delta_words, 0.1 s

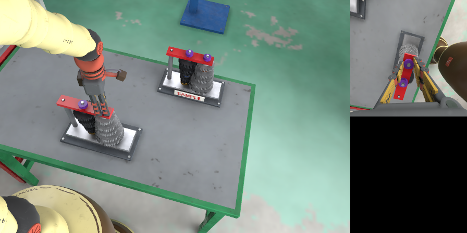R -190 774 513, 1 100 -1, 5 -1 -100, 30. Base. Camera 1007, 6 85 53, 100 -7 0

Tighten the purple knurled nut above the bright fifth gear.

R up 1 near 1 cw 28 close 30
